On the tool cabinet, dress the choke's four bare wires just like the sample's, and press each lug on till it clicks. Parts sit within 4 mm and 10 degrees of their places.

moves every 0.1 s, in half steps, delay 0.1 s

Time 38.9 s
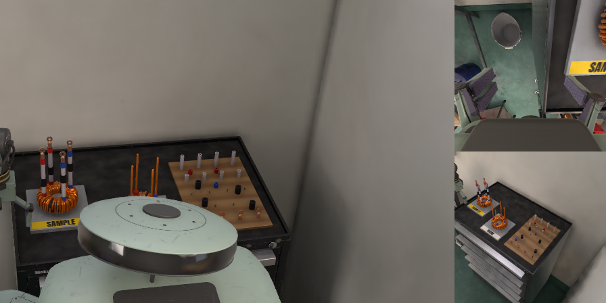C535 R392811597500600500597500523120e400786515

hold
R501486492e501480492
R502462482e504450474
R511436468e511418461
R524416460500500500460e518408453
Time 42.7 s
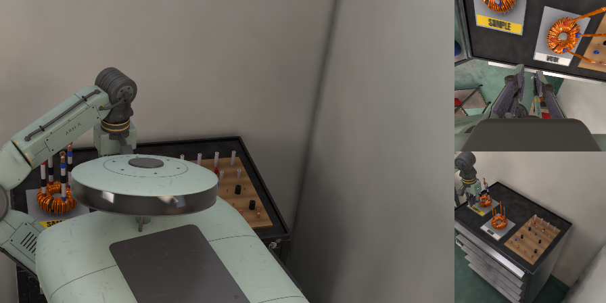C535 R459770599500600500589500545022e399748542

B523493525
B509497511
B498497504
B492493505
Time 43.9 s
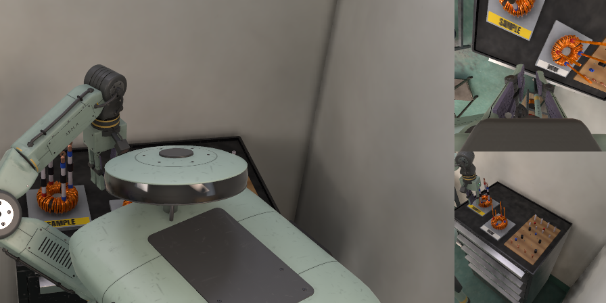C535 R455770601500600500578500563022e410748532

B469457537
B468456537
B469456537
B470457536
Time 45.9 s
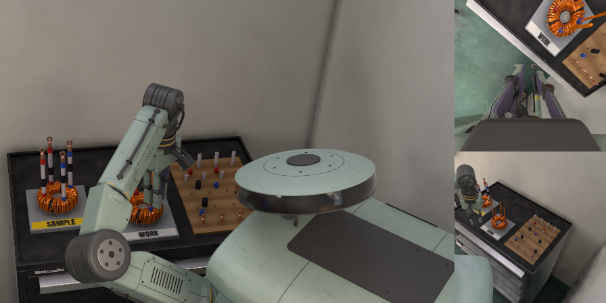C535 R485770588500600500556500583022e462748510

R544516534500506500500e489500545
R558524553500508500500e478508577
R555528569500510500500e475518601
R548532583500512500500e485512607
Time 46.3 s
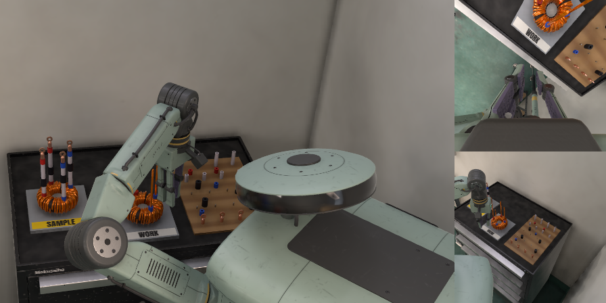C535 R494774597500600500560500580022e460748518

R537534592500512500500e496508600
R526532599502514501500e495526610
R515532600503514499500e498532607
R507530599503512499500
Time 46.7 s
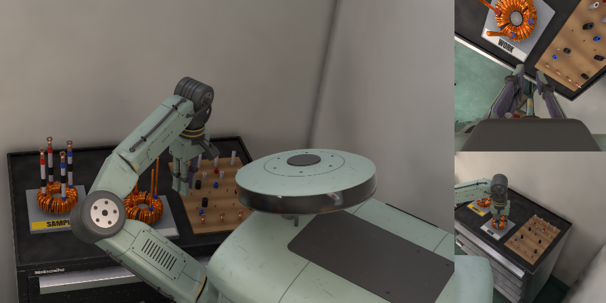C535 R500780614500600499567501575022e457752542

R504528601502512501500
R502528602502512501500
R497528602502512501500
R496528602504510501500
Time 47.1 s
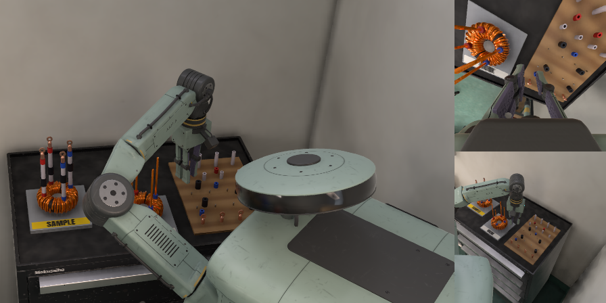C535 R502787638500600499574501567022e460756562

R498528601504510501500e534514570
R499524590502510501500e534512562
R499518580502510501500e534512558
R499512554
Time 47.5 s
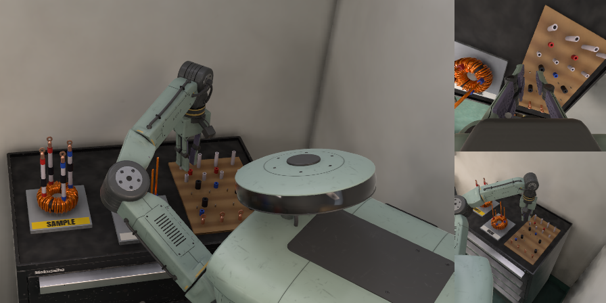C535 R501792656500600499578501562022e467759578

R499510535502504501500
R497506520
R498504512
R498500506503500499500
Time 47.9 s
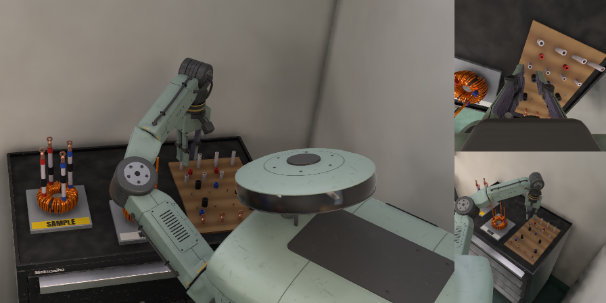C535 R501794665500600499580501559022e471761585

hold
hold
hold
R501516498
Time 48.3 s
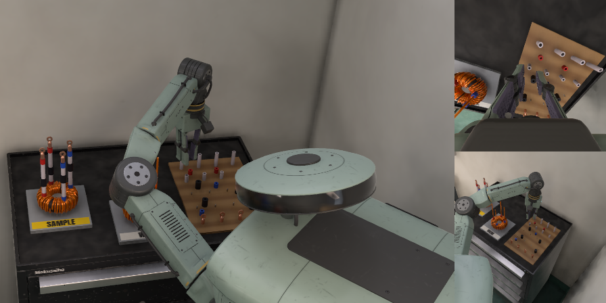C535 R501794666500600500581500559022e471761585

R501530496
R500540494
R502542494500502500500
R503542497e489514494
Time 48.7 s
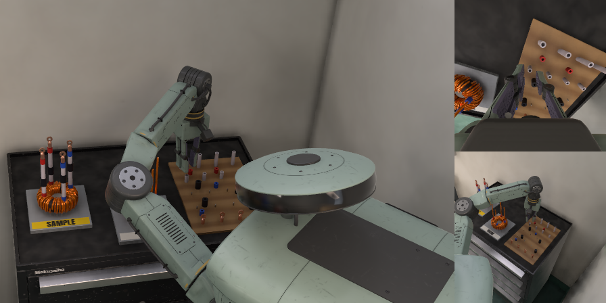C535 R501801665500600500581500559022e469764584

R505540497
R503530499
R500520500
R500512500
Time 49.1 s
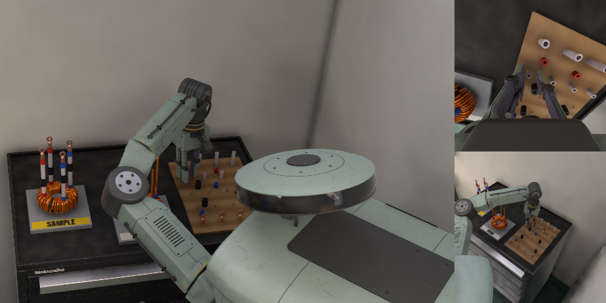C535 R502808664500600500581500559022e467767584

R500504500
hold
R500498500500500500478
hold
hold
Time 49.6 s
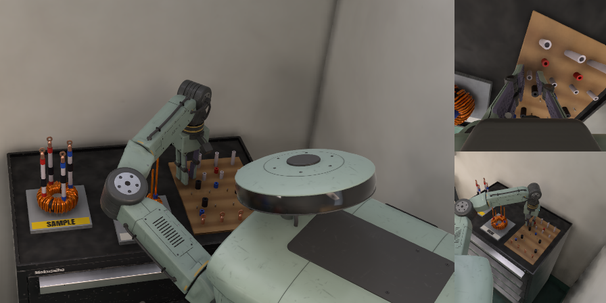C535 R502809664500600500581500559022e466768583

hold
hold
hold
hold
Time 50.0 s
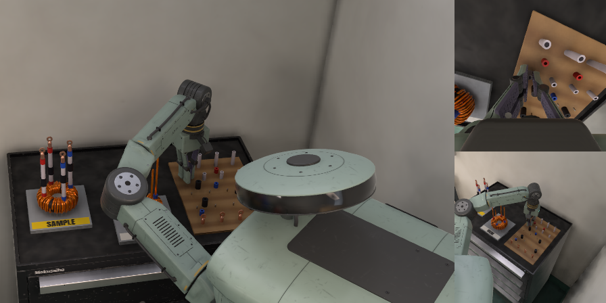C535 R502809664500600500581500559008e466768584

hold
hold
hold
R498474499
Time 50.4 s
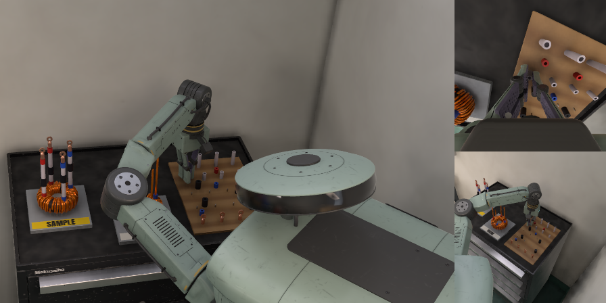C535 R502809664500600500581500559007e466768584

R494448494
R483426482e506462483
R468418468
R456412456
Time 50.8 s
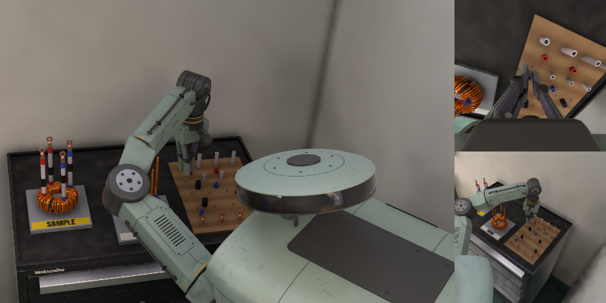C535 R500800663500600500581500559007e467764582

R446418448
R442420445e489464450
R445424444
R443424443499500502500
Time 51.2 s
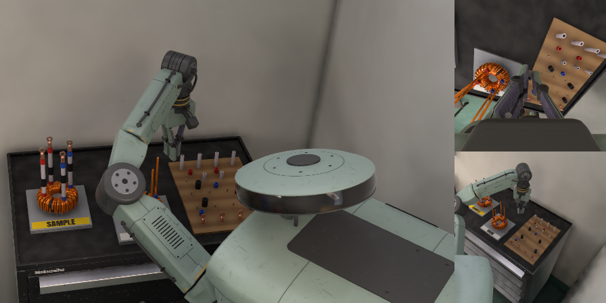C535 R490782652501600501581499559007e465756572

R441430442e499460447
R441448442e497460438
R443470443e492472441
R454488455e491488453
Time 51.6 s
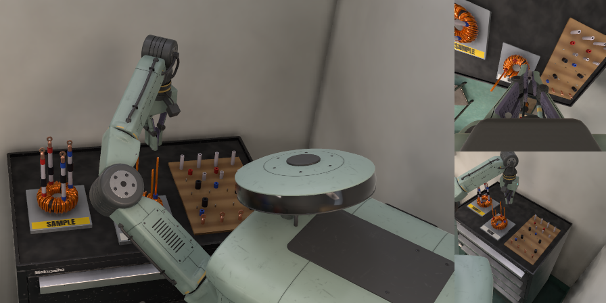C535 R478767640500600501581500559007e464748560

R468496470e493496470
R482500484e495498484
R491500491
hold
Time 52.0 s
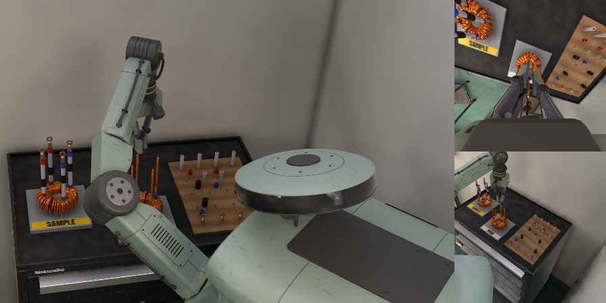C535 R470766632500600500581500559007e463747552

hold
R500500500
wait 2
R499506502
R499510504
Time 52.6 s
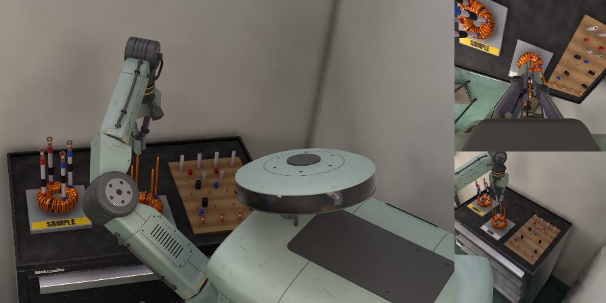C535 R470766631500600500581500559007e462747552

R499516502
R500516500
R501512498
R500504500
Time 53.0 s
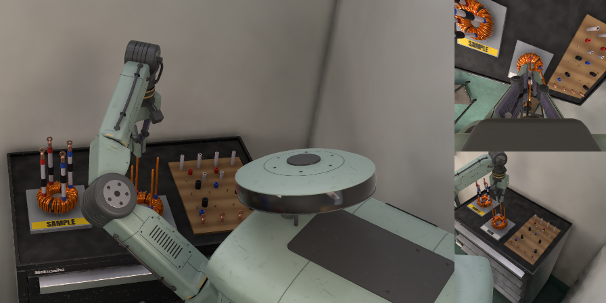C535 R470769632500600500581500559007e461748552

hold
hold
R500518500
R500538500
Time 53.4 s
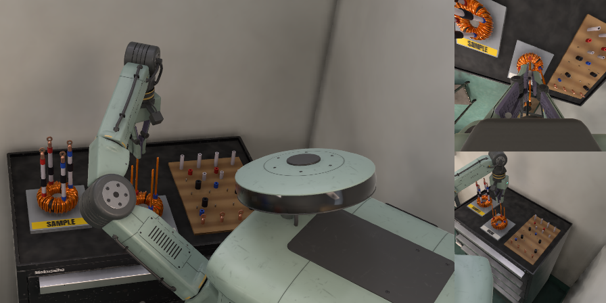C535 R470769632500600500581500559007e461749552

R500554500e485520489
R500560500e484522486
R500560500e482524490
R500560500e482526492
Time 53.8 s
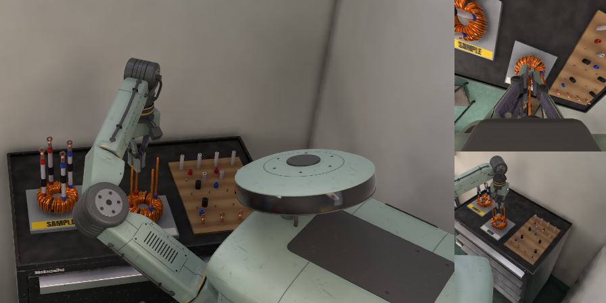C535 R470781632499600500581500559007e458753549

R500560500e482526492
R500558500e484526492
R500542500e489518494
R498526499500500500515
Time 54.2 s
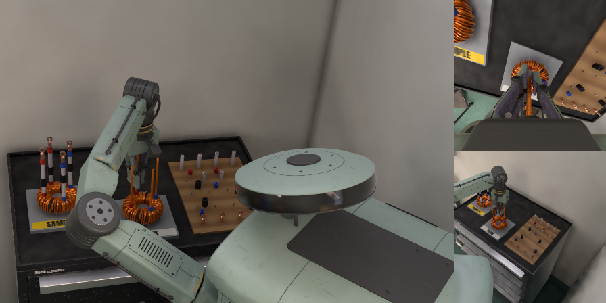C535 R470794632500600500581500559007e454758547

R500512500
R500504500
hold
hold
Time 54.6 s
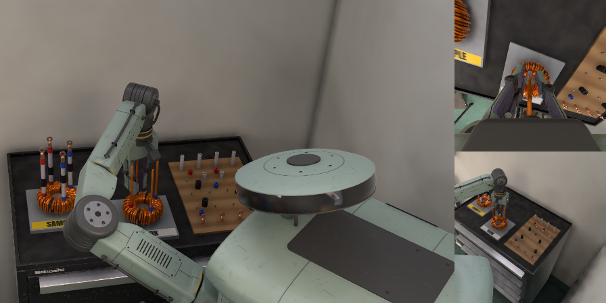C535 R470796632500600500581500559022e453760547

hold
R500474500
R501446498
R503420499502500501500e523462508
R502406501e528456511
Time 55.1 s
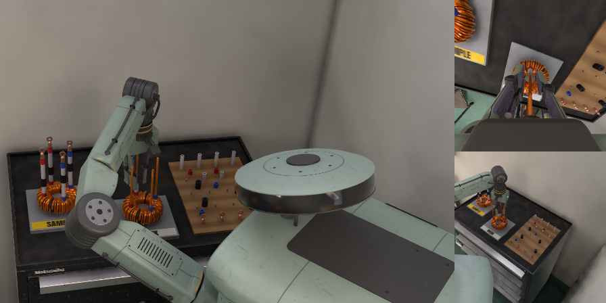C535 R470790632500600500581500559022e454758548

R500396500502500501500e533454515
R496402505e535458522
R480434534499498502500
R467472567499496502500
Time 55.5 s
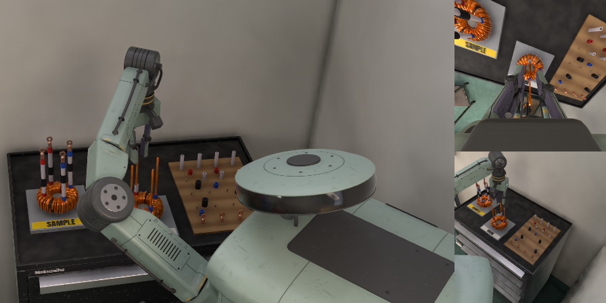C535 R470769632500600502581499559022e461748551

R479506588500494500500
R506528589502492501500
R544544571501492503500e520512553
R570554549499492502500e511510531
